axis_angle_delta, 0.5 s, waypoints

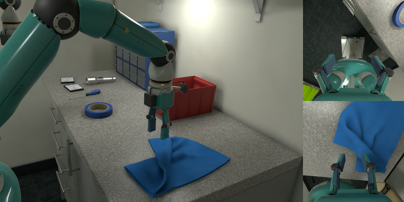R 363 -548 79, -1 0 -100, -56 -83 1, 47. L 439 -3 192, 0 0 -100, 0 -100 0, 96. Camera -321 -706 454, 90 24 -37, 27 -96 4

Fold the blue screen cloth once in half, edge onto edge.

right position: 6.8 2.0 -0.5; rotation: 0.00 -0.02 1.00 11.1; gripper: 5.0
left position: 0.0 0.0 0.0
